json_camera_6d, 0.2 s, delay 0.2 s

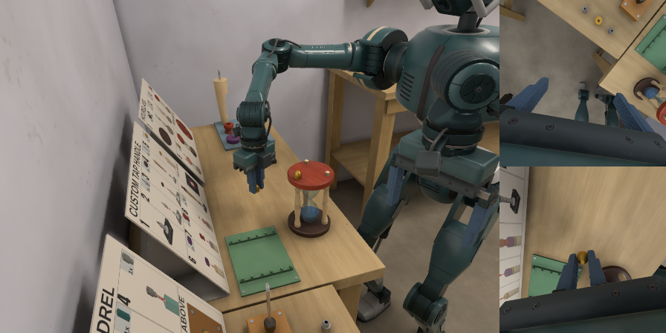R 18 54 897, 6 85 52, 70 -41 59, 18. L 272 74 504, 7 85 51, -57 -39 72, 110. Base. Camera 1423, -7 -85 -52
{"right": {"position": [0.018, 0.054, 0.897], "rotation": [-0.716, -0.326, 0.618, 0.696, -0.407, 0.592], "gripper": 0.018}, "left": {"position": [0.272, 0.074, 0.504], "rotation": [-0.821, 0.340, -0.459, -0.567, -0.392, 0.724], "gripper": 0.110}, "base": [0.000, 0.000, 0.000]}

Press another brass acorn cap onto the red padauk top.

{"right": {"position": [0.066, -0.021, 0.851], "rotation": [-0.716, -0.324, 0.619, 0.696, -0.411, 0.589], "gripper": 0.000}, "left": {"position": [0.272, 0.074, 0.503], "rotation": [-0.821, 0.339, -0.459, -0.567, -0.392, 0.725], "gripper": 0.110}, "base": [0.000, 0.000, 0.000]}
